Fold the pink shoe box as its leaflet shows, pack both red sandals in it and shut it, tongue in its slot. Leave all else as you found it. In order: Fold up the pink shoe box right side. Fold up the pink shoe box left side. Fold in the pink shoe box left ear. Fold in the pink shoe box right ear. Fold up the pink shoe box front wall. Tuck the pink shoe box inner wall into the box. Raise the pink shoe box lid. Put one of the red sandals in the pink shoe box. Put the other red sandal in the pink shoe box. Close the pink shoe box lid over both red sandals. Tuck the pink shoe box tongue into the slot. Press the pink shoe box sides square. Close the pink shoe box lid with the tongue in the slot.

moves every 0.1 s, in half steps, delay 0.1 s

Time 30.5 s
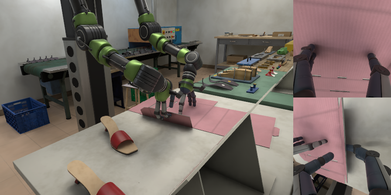C519 R518588445521593531448537423038t500473629i512515644m488540640e438511469 L543600479500600500444500417126t500575645i512426646m488426646e501509554

R516484524i500516504
R516486524i500514504
R516488524i500507503 Li500504502
R516490524i500495502
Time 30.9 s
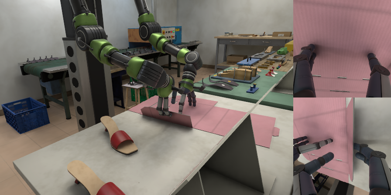C519 R520585449521593530448537423047t500473629i512535648m488540640e437511471 L543600479500600500444500417126t500575645i512426646m488426646e501509554

R518492524i500488501
R518494526
R518498526
R518502526
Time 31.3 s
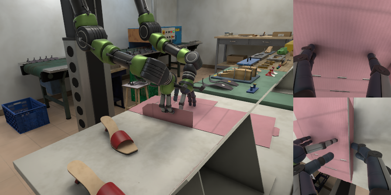C519 R523584453521593531448537423045t500473629i512529650m488540640e438512473 L543600479501600500444500417126t500575645i512426647m488426646e501509554

R516504520
hold
R504500506
hold
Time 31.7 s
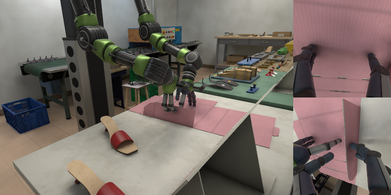C519 R526584456521593531448537423044t500473629i512528650m488540640e439512474 L543600479501600500444500417126t500575645i512426647m488426646e501509554

hold
hold
R492498490
R486496482
R480496474
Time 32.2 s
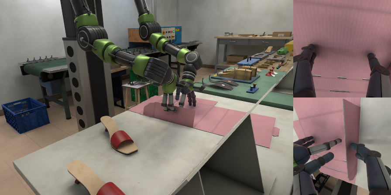C519 R525584455521593531448537423044t500473629i512528650m488540640e438512474 L543600479501600500444500417126t500575645i512426647m488426646e501509554

R478498472i500495500 Lm500508503
R478502470i500494500
R478506470 Lt500500501
R480508474i500495500
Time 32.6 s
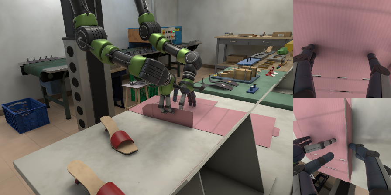C519 R521584450522593531448538423042t500473629i512524650m488540640e437512472 L543600479501600500444500417126t500575645i512426647m488426647e501509554

R482510478i500495500
Ri500495500
R494504494i500495500 Li500504501m500508503
R498500498i500496500
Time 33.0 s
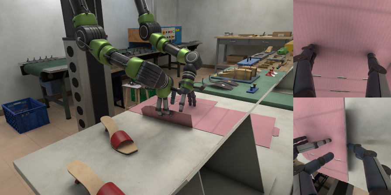C519 R519585447522593531448538423040t500473629i512519651m488540640e437511471 L543600479500600500444500417126t500575646i512426647m488426647e501509554

Lt500500499
Ri500497500
hold
R496502496
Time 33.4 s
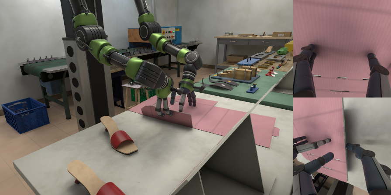C519 R519585446521593531448537423039t500473629i512518651m488540640e437511471 L543600479500600500444500417126t500575645i512426646m488426647e501509554

R490508490
R486514482
R484518480 Lt500499500
R486518482
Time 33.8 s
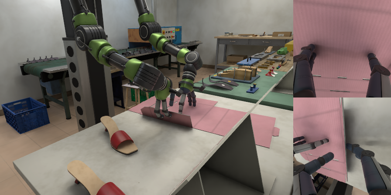C519 R517587444522593531448538423038t500473629i512517651m488540640e438511469 L543600479501600500444501417126t500575645i512426646m488426647e501509554

hold
Rm500499502 Li500504502
Rm500498504
Rm500497504 Lt500499501i500504502
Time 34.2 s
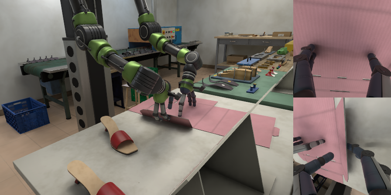C519 R516589443522593531448538423038t500473629i512516651m488540642e438510468 L543600479501600500444501417126t500575645i512426646m488426647e501509554

Rm500498504
Rm500499503
hold
R500500500
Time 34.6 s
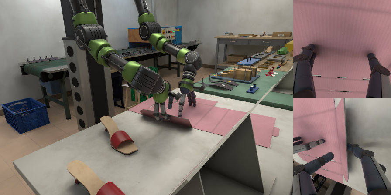C519 R516589443522593531448537423037t500473629i512516651m488538646e438510468 L543600479501600500444500417126t500575645i512426647m488426647e501509554

R500502500
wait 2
Lm500509503
Lt500499501
hold
R500500498
R496508496
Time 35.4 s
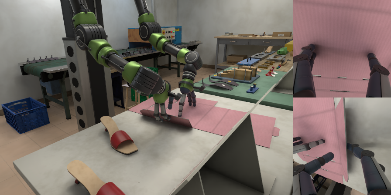C519 R516589443521593531448537423037t500473629i512516651m488538646e438510468 L543600479501600500444500417126t500575646i512426647m488426647e501509554

R494516490
R492526488
R492528486
R494522490
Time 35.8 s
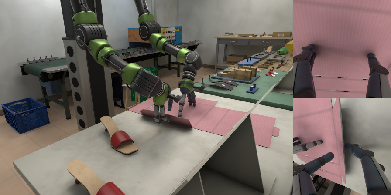C519 R515591441522593531448538423037t500473629i512516651m488538646e439509466 L543600479500600500444500417126t500575646i512426647m488426647e501509554

hold
hold
hold
L494502504
L496492506
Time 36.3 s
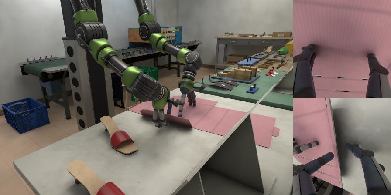C519 R515594440522593531448538423037t500473629i512516651m488538646e440508464 L543600479500600500444500417126t500575646i512426647m488426647e501509554

L506486520m500508503
L518486534
L528492546t500500499i500499500m500501501
L530504548i500497499m500494498
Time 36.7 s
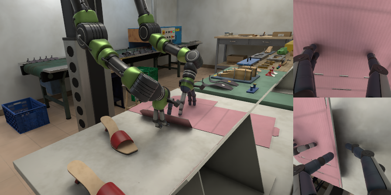C519 R515594440521593531448538423037t500473629i512516651m488538646e440509464 L544598481500600500444500417126t500574646i512429648m488433649e500511556

R500490508 L522512536m500493497
R504484512 L512516520t500501500i500498499
R506476516 L504516508
R508474518 L502514504m500497499
